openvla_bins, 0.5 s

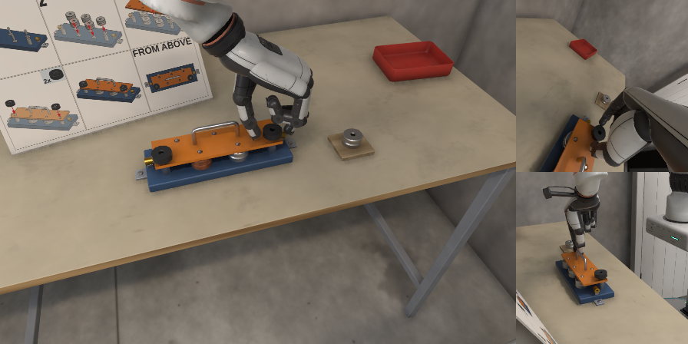R 27 -81 680, 0 72 69, 98 -14 14, 23, tips 22 35 177, 22 98 178, 9 62 105, -14 57 94, -30 55 85. Camera 507, 0 -70 -72

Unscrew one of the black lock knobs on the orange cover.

129 128 128 127 186 184 44 128 128 128 128 128 128 128 128 128 128 128 128 128 128 128
